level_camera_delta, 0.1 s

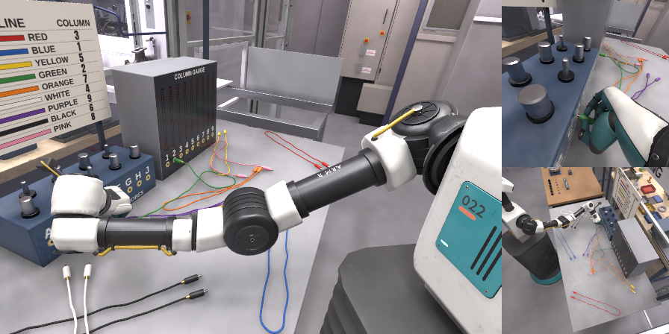R -336 473 551, -43 88 20, 42 0 91, 1, tips 16 35 106, 18 58 109, 7 45 62, -10 43 56, -22 42 51. Base. Camera 515, 4 48 87, 100 -8 0

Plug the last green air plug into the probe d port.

R491498501500500500499t503517490i504482488m500500500r500500500l500500500 B500500500
